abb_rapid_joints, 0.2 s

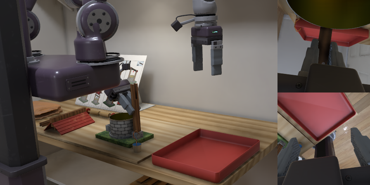R joints 36 14 13 122 0 31 -6, 312 -372 294, 0 0 -100, -49 -87 0, 94. L joints -20 21 76 77 101 46 8, 309 -69 131, -4 -74 -67, 100 -6 0, 21. Torso joints 830. Base. Camera -570 -891 460, 72 65 -22, 66 -75 -7
T_ROB_R: MoveAbsJ [35.8,13.9,13.1,122.1,-0.4,30.8,-6.2], vmax, fine, tool0;
T_ROB_R: g_MoveTo 94.0;
T_ROB_L: MoveAbsJ [-19.7,20.8,76.4,76.7,101.2,46.2,7.8], vmax, fine, tool0;
T_ROB_L: g_MoveTo 20.7;
Set_torso [830.0];
Set_base [0.0,0.0,0.0];

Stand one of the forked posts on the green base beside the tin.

T_ROB_L: MoveAbsJ [-19.7,21.7,76.7,75.8,101.6,46.3,7.2], vmax, fine, tool0;
T_ROB_L: g_MoveTo 0.0;
Set_base [-0.1,0.0,0.0];
